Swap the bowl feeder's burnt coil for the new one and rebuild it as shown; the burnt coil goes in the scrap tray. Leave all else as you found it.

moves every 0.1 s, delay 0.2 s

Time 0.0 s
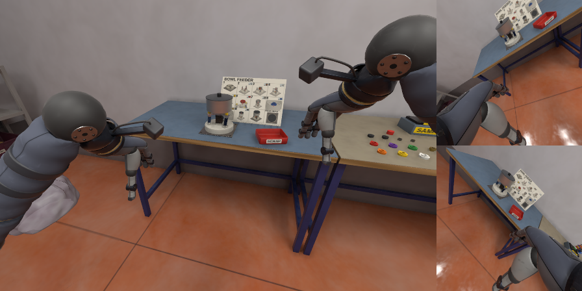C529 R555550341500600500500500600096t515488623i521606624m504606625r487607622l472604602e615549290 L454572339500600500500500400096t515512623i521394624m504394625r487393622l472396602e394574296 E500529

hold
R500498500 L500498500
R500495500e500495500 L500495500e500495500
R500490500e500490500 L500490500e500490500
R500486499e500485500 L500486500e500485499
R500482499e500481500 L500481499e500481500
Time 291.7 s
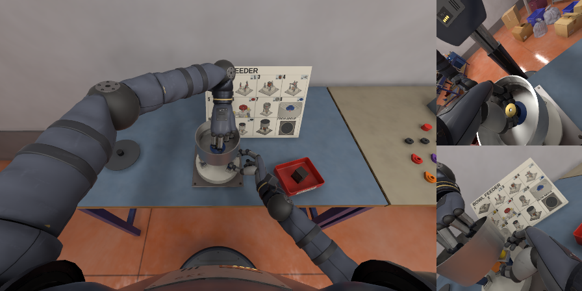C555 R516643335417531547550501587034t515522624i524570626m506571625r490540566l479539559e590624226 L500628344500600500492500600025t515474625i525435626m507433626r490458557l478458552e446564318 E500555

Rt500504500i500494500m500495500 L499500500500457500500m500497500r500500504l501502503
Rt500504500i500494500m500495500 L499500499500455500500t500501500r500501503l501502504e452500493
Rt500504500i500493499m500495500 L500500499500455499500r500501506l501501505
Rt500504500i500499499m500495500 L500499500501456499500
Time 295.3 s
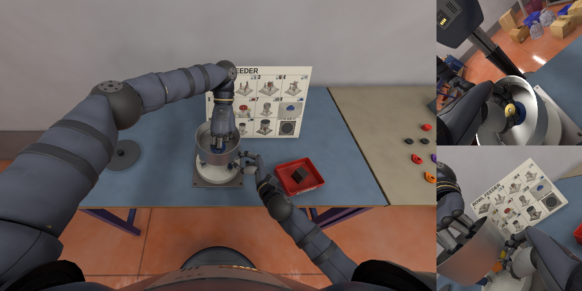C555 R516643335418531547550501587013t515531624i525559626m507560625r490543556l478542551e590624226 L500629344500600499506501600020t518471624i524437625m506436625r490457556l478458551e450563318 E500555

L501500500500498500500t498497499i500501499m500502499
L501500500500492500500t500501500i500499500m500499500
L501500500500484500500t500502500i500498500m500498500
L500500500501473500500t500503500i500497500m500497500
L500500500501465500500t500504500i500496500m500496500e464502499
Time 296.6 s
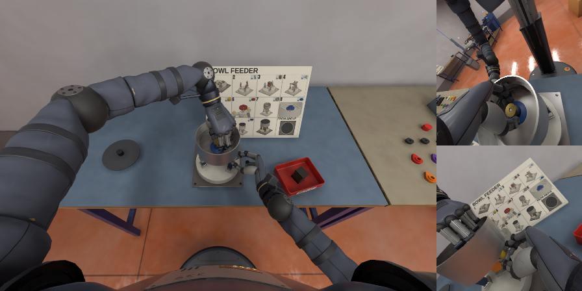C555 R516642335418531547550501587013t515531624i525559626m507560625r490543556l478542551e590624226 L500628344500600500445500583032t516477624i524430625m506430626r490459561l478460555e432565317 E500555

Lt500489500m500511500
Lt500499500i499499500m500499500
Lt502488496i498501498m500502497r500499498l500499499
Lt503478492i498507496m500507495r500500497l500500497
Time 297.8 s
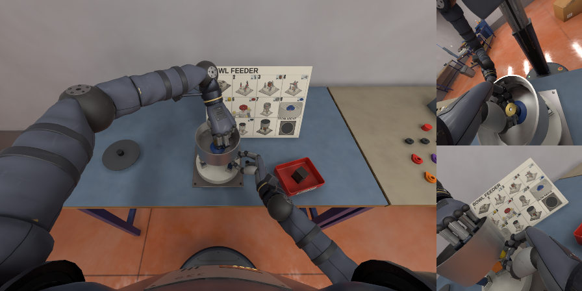C555 R516643335417531547550501587013t516531624i525559626m507560625r490543556l478542551e590624226 L500629344501600500468500595020t518471624i523435625m505438624r491460559l479460554e440564318 E500555

Rt503520493i496488495m499490495 L498500500500522501500t497474490i499515495m501508496r499499498l500499498
Rt503523492i497487495m499488495 L498499500500518501500
Rt504526490i496486494m499487494 L498499499500514500500t494475491
L498499499500509500500r500499499l500499499
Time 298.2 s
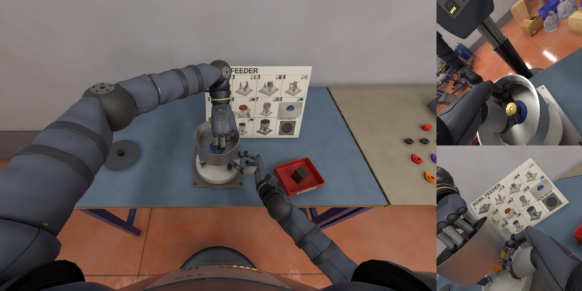C555 R516642335417531547550500587014t515531624i524559625m506560625r490543556l478542551e590624226 L501629344500600500496500600019t520471624i524435625m505439624r490459557l479459552e449564318 E500555

Rm500489494 Le503495501
Rm500489495 Lt493474490r500498499
hold
R499500500500500500500 L499500500500500500500t492474490m500507497
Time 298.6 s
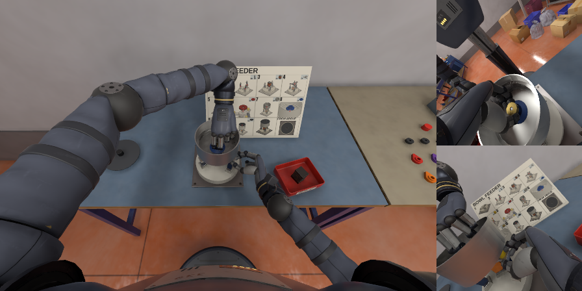C555 R516642335418531547550500587013t515531624i524558625m506559624r490543556l478542551e590624226 L501628344501600499506501600019t520471624i525435625m505439624r490458556l478458551e451563318 E500555

hold
hold
Lt492475490
R500500500500500500500 L500500500500500500500
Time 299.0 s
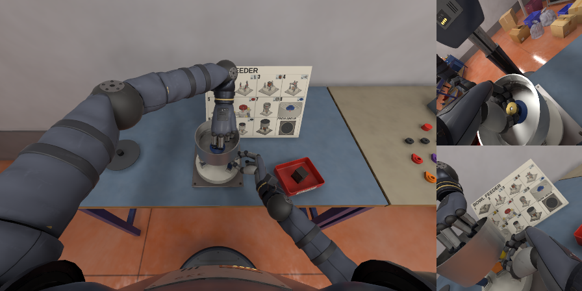C555 R516642335418531548550500587013t515531624i524558625m505559624r490543556l478542551e590625226 L501629344501600499506501600019t518471624i525435625m505439624r490457556l478458551e451563318 E500555

hold
hold
hold
Rt503525491i498487495m500490496 L499500499t495477492i497514496
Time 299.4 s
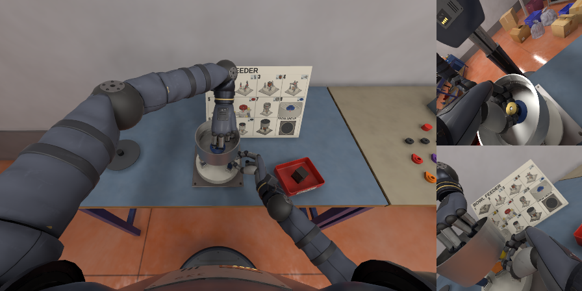C555 R516642335418531548550499586013t515531624i524558625m505558624r490543556l478542551e590625226 L501629344500600499505501600019t517471624i525434625m505439624r490457556l478458551e451563318 E500555

Rt501512497i499494498m500495498 L498499499t496488497i499507499m501504499
R499501499499498501500t500499500i500501500m500501500 L497499499t500500499i500499500m500499500
Rt500498500i499502500m500502500 L497499499t500501500i500498500m500498500
R501500499500500500500t500497500i499503500m500503500 L498497500500501501500t500502500i500497500m500497500
R509497494t500496500i499504500m500504500 L498486500t499502500i500496500m500497500
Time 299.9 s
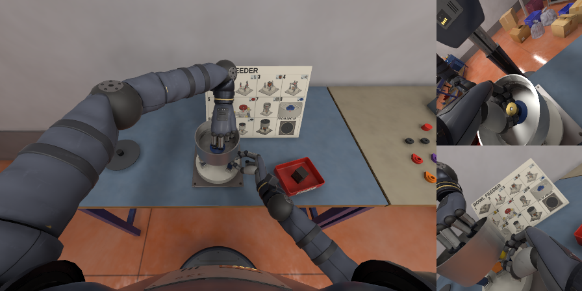C555 R516642335417531547549500587016t515529624i524560625m505560624r490543556l478542551e591624226 L500628344500600499505501600024t517474624i525433626m504436625r490457556l478458551e450563318 E500555

R520493489t500492500i500511500m500510501r500499502l500499502 L498474500t499508500i500492500m500491500r500501502l500501502
R530486483t501488500i500518499m501517500r500499504l500499503 L492466501501498500500m501490500r500501504l500501503
R536481480t501491500i500514500m501513501r500497505l501497504 L485466501500494500500t499506500i499496500r500503505l501502506
R534475480i500507500r500499506l501499505 L472478502500489500500t499502500r500501506l500501504e465486501
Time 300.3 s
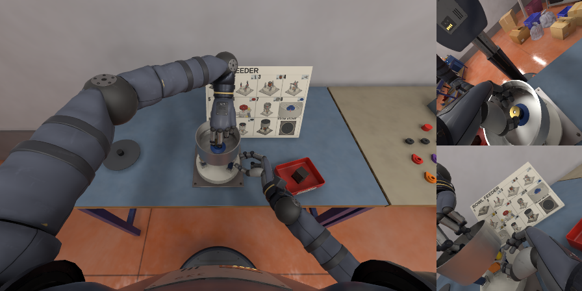C555 R526638329417531547550500587039t515520624i524574625m505573625r490542559l478541553e597620221 L498617344500600500504500600040t516481624i525425626m505427625r490458559l478459553e447558319 E500555

R529472483t500498500 L462492504500484500500m501499501r500500504e456492497
R521477488i500499500r500501504l500500503 L456499506500482500500r500499503l500500502e452498493
R513484492r500500502 L455501505499481499500r500500502e452501490
R506492496r500500502l500500502 L454504505499482500500r500500502e456503488
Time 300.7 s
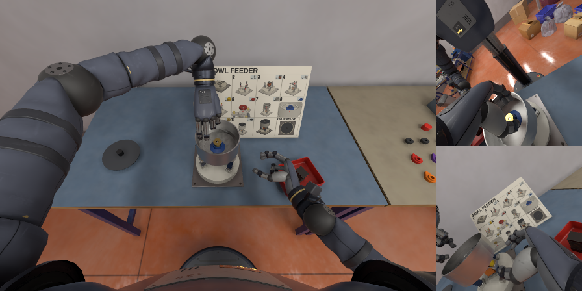C555 R538628322417531547549500587046t515516624i524578625m506577625r490541564l479539558e611608214 L482613346500600500480500598042t516482624i524425626m506425626r490459564l478460557e429554318 E500555

R502497499r500499501e504496501 L454508505500483500500l500500501e459503486
Re503500503 L459512504500482500500r500501501e464504486
L465513504500482500500l501500501
L466516504500482500500
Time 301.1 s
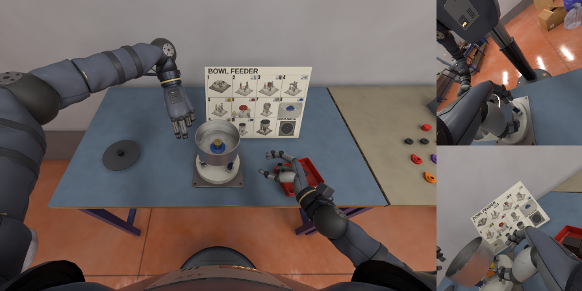C555 R539626322417531547550500587047t515516624i524577625m506577625r490540566l479539559e613606214 L463617348500600500454500589042t515482624i524425626m506425626r490460566l478460558e411555312 E500555

L463520504500482500500
L461522504500482500500l500501501
L460522504500481500500e476506483
L461521505500481500500
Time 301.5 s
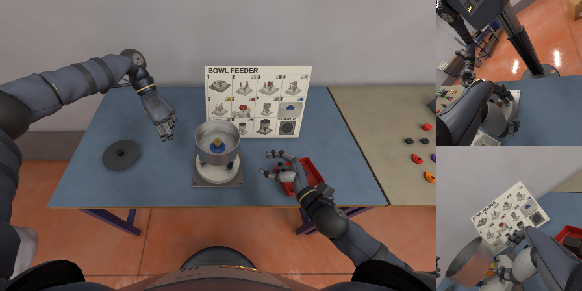C555 R539626322417531547549500587047t515516624i524577625m506577625r490540566l479539559e613606214 L449624350500600500434500575042t515482624i524425626m506425626r490460566l479460559e399560305 E500555

L461521504500482500500
L461521504500482500500
L461521504501482501500
L461521504501482501500
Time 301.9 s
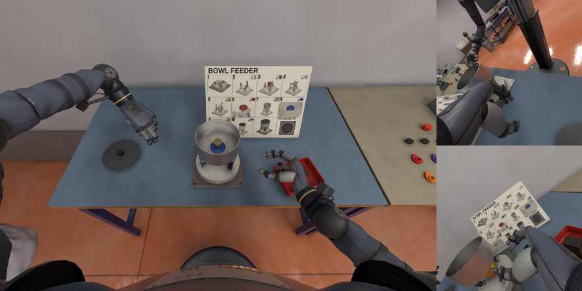C555 R539626322417531547549500587047t515516624i524577625m506577625r490540566l479539559e613606214 L431634352500600499416501554042t515482624i524425626m506425626r490460566l479461560e390563298 E500555

L461520504500482500500e490506488
L461521504500482500500e492506490
L462521505501481500500e493509491
L462521505501482500500e496511492
